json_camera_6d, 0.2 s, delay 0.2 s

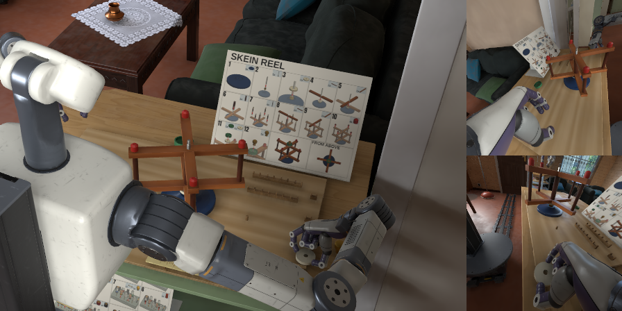R 174 255 1571, -36 87 34, -70 -49 53, 27, tips 16 18 109, 16 76 110, 6 45 63, -11 43 56, -22 42 51. L -412 -107 1657, 11 92 37, -88 27 -40, 33, tips 15 -23 124, 23 -71 125, 6 -70 125, -10 -40 66, -21 -39 60. Base. Camera 1928, 6 -77 -64
{"right": {"position": [0.174, 0.255, 1.571], "rotation": [-0.623, 0.046, -0.781, -0.697, -0.487, 0.527], "gripper": 0.027, "thumb": [0.016, 0.018, 0.109], "index": [0.016, 0.076, 0.110], "middle": [0.006, 0.045, 0.063], "ring": [-0.011, 0.043, 0.056], "little": [-0.022, 0.042, 0.051]}, "left": {"position": [-0.412, -0.107, 1.657], "rotation": [0.464, 0.281, -0.840, -0.878, 0.267, -0.396], "gripper": 0.033, "thumb": [0.015, -0.023, 0.124], "index": [0.023, -0.071, 0.125], "middle": [0.006, -0.070, 0.125], "ring": [-0.010, -0.040, 0.066], "little": [-0.021, -0.039, 0.060]}, "base": [0.000, 0.000, 0.000]}

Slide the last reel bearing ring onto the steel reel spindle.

{"right": {"position": [0.175, 0.238, 1.558], "rotation": [-0.623, 0.045, -0.781, -0.696, -0.487, 0.527], "gripper": 0.023, "thumb": [0.015, 0.021, 0.108], "index": [0.016, 0.073, 0.110], "middle": [0.006, 0.044, 0.063], "ring": [-0.011, 0.043, 0.056], "little": [-0.021, 0.042, 0.051]}, "left": {"position": [-0.412, -0.107, 1.656], "rotation": [0.464, 0.281, -0.840, -0.878, 0.268, -0.396], "gripper": 0.033, "thumb": [0.015, -0.022, 0.124], "index": [0.023, -0.071, 0.125], "middle": [0.006, -0.070, 0.125], "ring": [-0.010, -0.040, 0.066], "little": [-0.021, -0.039, 0.060]}, "base": [0.000, 0.000, 0.000]}
